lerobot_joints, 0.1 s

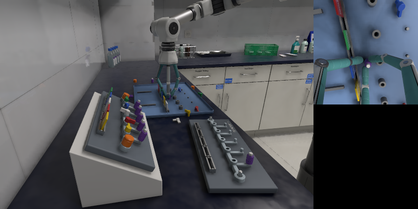R joints 45 81 -62 89 -96 73 67, 428 -507 25, 0 0 -100, -50 87 0, 14, tips 0 -13 198, 13 6 199, -12 6 199. Torso joints 441. Base. Camera 867 217 326, -43 -82 -38, -88 47 -2
{"j1.pos": 45.2, "j2.pos": 81.0, "j3.pos": -62.3, "j4.pos": 88.8, "j5.pos": -96.5, "j6.pos": 72.7, "j7.pos": 67.0, "grip.pos": 8, "thumb_x.pos": 0.0, "thumb_y.pos": -13.2, "thumb_z.pos": 198.4, "index_x.pos": 12.8, "index_y.pos": 5.9, "index_z.pos": 199.1, "middle_x.pos": -11.6, "middle_y.pos": 5.5, "middle_z.pos": 198.7, "t1.pos": 440.9, "forward.pos": 0.0, "left.pos": 0.0, "turn_left.pos": 0.0}

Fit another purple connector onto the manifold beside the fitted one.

{"j1.pos": 46.4, "j2.pos": 82.2, "j3.pos": -61.2, "j4.pos": 90.3, "j5.pos": -95.9, "j6.pos": 75.1, "j7.pos": 67.4, "grip.pos": 6, "thumb_x.pos": 0.0, "thumb_y.pos": -13.3, "thumb_z.pos": 198.3, "index_x.pos": 9.9, "index_y.pos": 6.2, "index_z.pos": 199.2, "middle_x.pos": -9.5, "middle_y.pos": 4.9, "middle_z.pos": 197.8, "t1.pos": 441.0, "forward.pos": 0.0, "left.pos": 0.1, "turn_left.pos": 0.0}
